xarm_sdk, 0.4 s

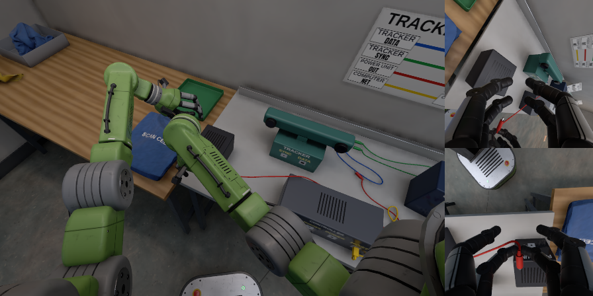R 459 43 1012, 9 -6 -99, 56 83 0, 59, tips 18 -37 147, 18 38 147, -18 8 143, -18 -8 143. L 636 36 1116, 11 -71 -70, -4 -71 71, 20, tips 18 18 146, 18 -18 147, -18 -18 147, -18 18 147. Base. Head -6 55. Camera 105 2 1664, 57 -7 -82, -11 -99 1
right.set_servo_cartesian([459.0, 43.0, 1011.6, -179.7, 6.2, 145.9])
right.set_gripper_position(397)
right.move_thumb(18.4, -37.3, 146.9)
right.move_index(18.4, 37.5, 146.9)
right.move_middle(-18.4, 8.4, 142.8)
right.move_ring(-18.4, -8.5, 143.0)
left.set_servo_cartesian([636.5, 35.9, 1115.9, 134.6, -5.9, 2.8])
left.set_gripper_position(134)
left.move_thumb(18.4, 17.9, 146.4)
left.move_index(18.4, -18.0, 147.0)
left.move_middle(-18.4, -18.3, 146.5)
left.move_ring(-18.4, 17.6, 146.6)
base.move(0.0, 0.0, 0.0)
head.move(-6.0, 54.9)

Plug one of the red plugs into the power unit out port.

right.set_servo_cartesian([460.0, 38.9, 1011.4, -179.9, 6.1, 145.9])
right.set_gripper_position(398)
right.move_thumb(18.3, -37.2, 147.1)
right.move_index(18.4, 37.8, 147.0)
right.move_middle(-18.4, -7.8, 134.7)
right.move_ring(-18.4, 7.2, 134.5)
left.set_servo_cartesian([637.4, 31.1, 1115.3, 134.9, -5.9, 2.8])
left.set_gripper_position(133)
left.move_index(18.4, -17.2, 147.1)
left.move_middle(-18.4, -18.5, 146.5)
left.move_ring(-18.4, 17.5, 146.7)
base.move(-6.2, 18.4, 2.4)
head.move(-6.1, 54.8)
